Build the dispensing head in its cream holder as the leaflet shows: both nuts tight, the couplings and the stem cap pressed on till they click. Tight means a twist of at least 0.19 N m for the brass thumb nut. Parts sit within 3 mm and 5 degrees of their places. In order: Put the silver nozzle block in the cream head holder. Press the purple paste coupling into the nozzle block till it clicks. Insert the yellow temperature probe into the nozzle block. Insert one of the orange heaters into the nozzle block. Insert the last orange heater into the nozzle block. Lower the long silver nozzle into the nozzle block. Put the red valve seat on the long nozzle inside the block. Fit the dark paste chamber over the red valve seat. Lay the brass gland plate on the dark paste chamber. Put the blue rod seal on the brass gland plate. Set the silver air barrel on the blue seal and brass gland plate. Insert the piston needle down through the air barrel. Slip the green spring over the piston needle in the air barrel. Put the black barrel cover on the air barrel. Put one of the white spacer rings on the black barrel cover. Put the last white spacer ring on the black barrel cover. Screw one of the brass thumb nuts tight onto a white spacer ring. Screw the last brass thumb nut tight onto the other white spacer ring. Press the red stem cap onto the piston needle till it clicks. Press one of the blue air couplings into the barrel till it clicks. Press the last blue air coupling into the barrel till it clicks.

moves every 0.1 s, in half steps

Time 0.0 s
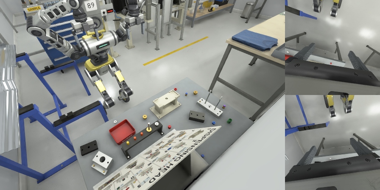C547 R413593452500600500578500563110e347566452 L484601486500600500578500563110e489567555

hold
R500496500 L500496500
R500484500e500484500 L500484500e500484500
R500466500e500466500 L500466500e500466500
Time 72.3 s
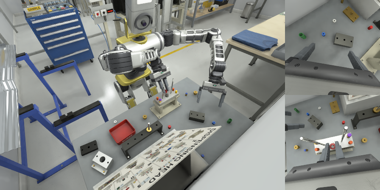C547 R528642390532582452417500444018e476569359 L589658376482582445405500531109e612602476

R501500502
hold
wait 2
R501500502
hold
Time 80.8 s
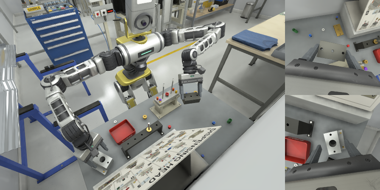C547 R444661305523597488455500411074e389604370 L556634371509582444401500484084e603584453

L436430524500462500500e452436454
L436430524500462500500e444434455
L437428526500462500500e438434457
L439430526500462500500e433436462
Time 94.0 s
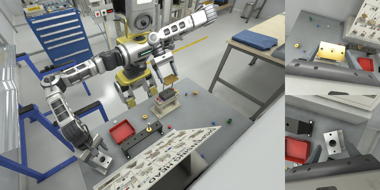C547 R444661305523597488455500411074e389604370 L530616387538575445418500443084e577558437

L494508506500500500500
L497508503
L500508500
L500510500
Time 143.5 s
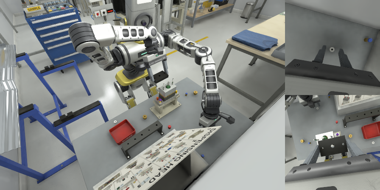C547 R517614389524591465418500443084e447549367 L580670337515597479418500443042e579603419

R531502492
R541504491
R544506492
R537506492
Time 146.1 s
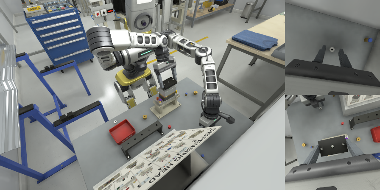C547 R529624387524591465417500444084e460552367 L580670337515597479418500443042e579603419

hold
hold
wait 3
R500500500
R500506500
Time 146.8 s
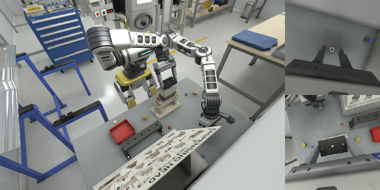C547 R530623387524591465417500444084e460552367 L580670337515597479418500443042e579603419

R500510500
hold
hold
hold
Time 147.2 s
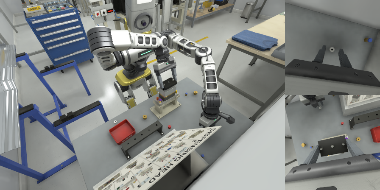C547 R530625387524591465417500444084e461552367 L580670337515597479418500443042e579603419

R500508500
R500518500
R500520500
R498516501
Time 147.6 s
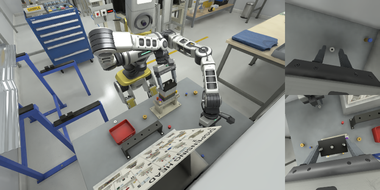C547 R530628387524591465417500444084e462553366 L580670337515597479418500443042e579603419

Re504496505
R500502500
hold
hold
R500500500500500500511
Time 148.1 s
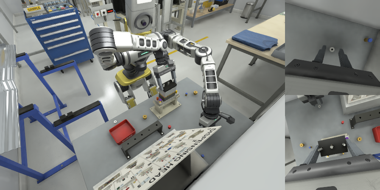C547 R529629387524591465417500444084e462552366 L580670337515597479418500443042e579603419

hold
hold
hold
R500490500500498500500
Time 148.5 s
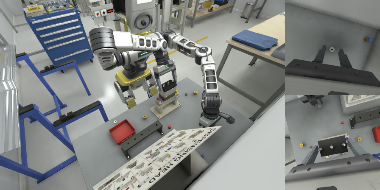C547 R529629387524591465417500444095e462552366 L580670337515597479418500443042e579603419

R500468500
R496442499500490500500
R486418496500480500500
R470418491500470500500
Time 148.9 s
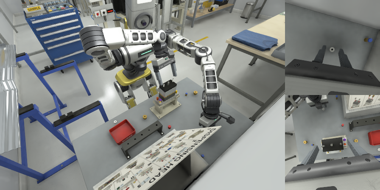C547 R528615387528591468424500435095e455551366 L580670337515597479418500443042e579603419

R451438484500464500500
R437466480500462500500
R428486477500462500500
R423496476501462502500
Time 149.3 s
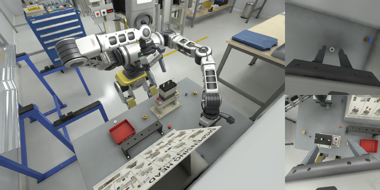C547 R514608382536590477445500417095e434558360 L580670337515597479418500443042e579603419

R421500477501462502500e392566490
R421506477500462500500e392572503
R423514476500462500500
R423524476498462501500
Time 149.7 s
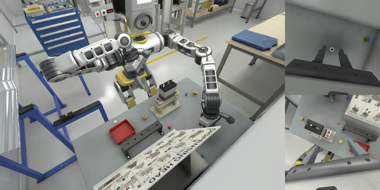C547 R497610377541590488470500405095e411574359 L580670337515597479418500443042e579603419

R423536476499462503500
R424552478501462502500
R426566477500462500500
R426574477500462500460
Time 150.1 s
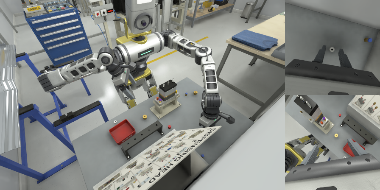C547 R481622371543590499498500400095e392595367 L580670337515597479418500443042e579603419

R426578479500462500460
R426580479498462501460
R426580479498462501486e460560580
R426580479499464503500e474550569
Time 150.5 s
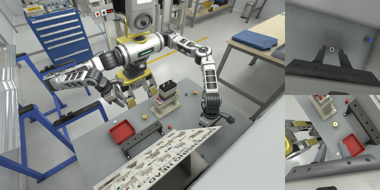C547 R465639367542590511525500403042e380611384 L580670337515597479418500443042e579603419

R430582478498464501500e478538564
R436588483498464501500e487520550
R447594485500466500500e490508535
R463594489499470503500e496502514
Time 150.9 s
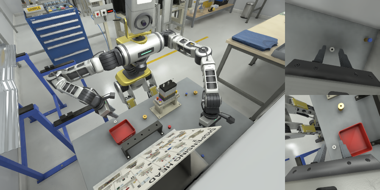C547 R453659363538590521549500413042e376617395 L580670337515597479418500443042e579603419

R477590495499476503500e497498503
R489566499498484501500
R496530499
hold
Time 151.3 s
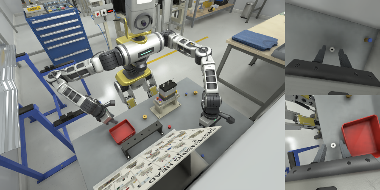C547 R451670363535591524557500418042e376616395 L580670337515597479418500443042e579603419

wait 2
R500500500
L500502500
L498512501
L497524499
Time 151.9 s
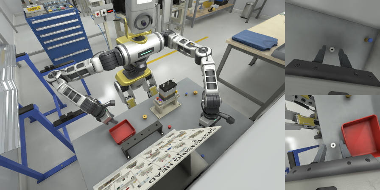C547 R450670363535591524557500418042e376616395 L580671337515597479418500443042e579604419

L497528499
L500524500
L500514500
L500504500
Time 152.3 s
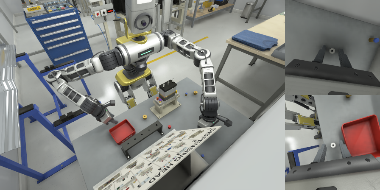C547 R451670363535591524557500418042e376616396 L580676337515597479418500443042e578607419

hold
hold
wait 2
L500500500500500500460
L500500500500500500460
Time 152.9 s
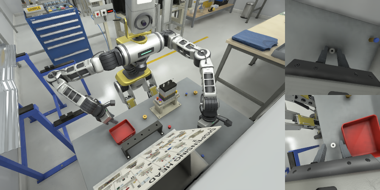C547 R451670363535591524557500418042e376616396 L580676337515597479418500443017e578606419

L500500500500500500470
hold
L500486500
L499458503
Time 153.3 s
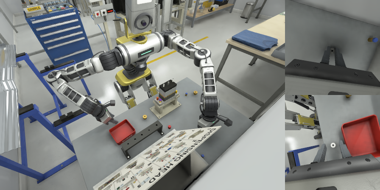C547 R451670363535591524557500418042e376616395 L580674337515597479418500443016e578606419

L491430511
L481414527
L471410541
L461412550
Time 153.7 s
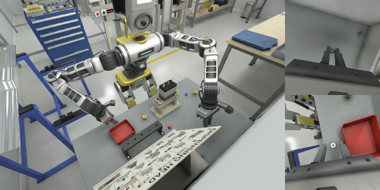C547 R451670363535591524557500418042e376616395 L575656343515596478418500443016e584595424

L455418556e524436536
L456418558e517436534
L456418558
L456418558
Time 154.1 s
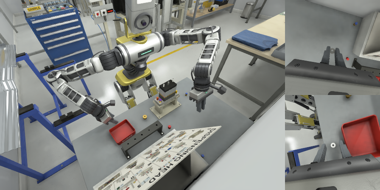C547 R451670363535591524557500418042e376616395 L565638355515596478418500443016e588581431

L456420558
L456418558
L454420559
L452424561
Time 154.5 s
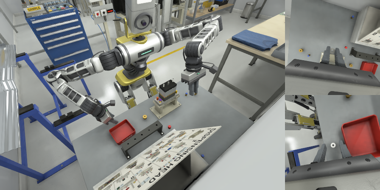C547 R451670363535591524557500418042e376616395 L555621368515596478418500443016e589571438

L448434569
L442448575
L438468581e492464528
L434490584e491468526
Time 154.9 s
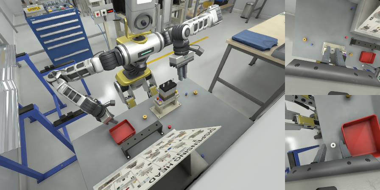C547 R450670363535591524557500418042e376616395 L543611384515596478418500443016e587563445

L442512575
L457534556
L475536533
L489522512
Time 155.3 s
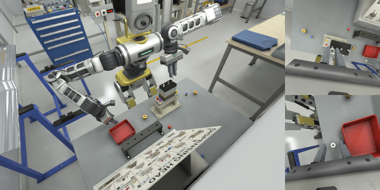C547 R451670363535591524557500418042e376616395 L535617394515596478418500443016e586560446

L497506503
hold
hold
L504502492
L508502487
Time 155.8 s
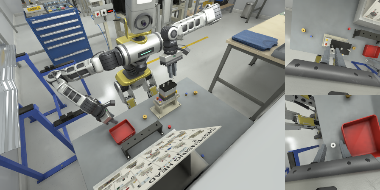C547 R451670363535591524557500418042e376616395 L535617394515597479418500443016e586561446

L507504489
L503504495
L501506497
L499508498
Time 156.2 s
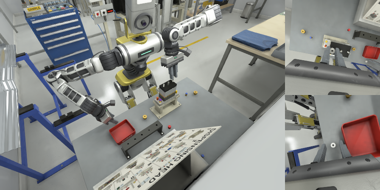C547 R451670363535591524557500418042e376616396 L536618392515597479418500443016e587561445

L500510500
L500512500
L500512500
L500512500
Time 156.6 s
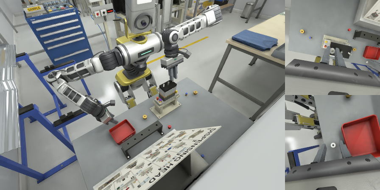C547 R451670363535591524557500418042e376616396 L536621392515597479418500443016e587562445

L500508500
hold
hold
L501510502
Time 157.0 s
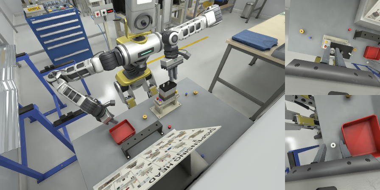C547 R451670363535591524557500418042e376616396 L536622392515597479418500443016e587563444

L501520502
L500520500
L500514500
L500508500
